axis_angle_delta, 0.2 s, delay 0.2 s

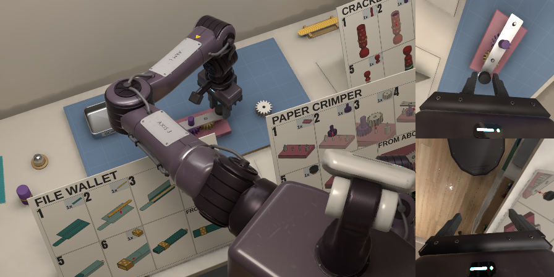R 373 42 912, 0 0 -100, 0 100 0, 110. L 418 508 879, 0 0 -100, 14 99 0, 36. Base. Camera -363 -91 2345, 40 33 -85, 61 -79 -2

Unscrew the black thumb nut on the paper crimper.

right position: 0.0 0.0 0.0; rotation: 0.70 -0.71 0.05 0.1
left position: 0.1 -0.1 0.1; rotation: 0.00 0.00 -1.00 51.2
base: 0.0 0.0 0.0
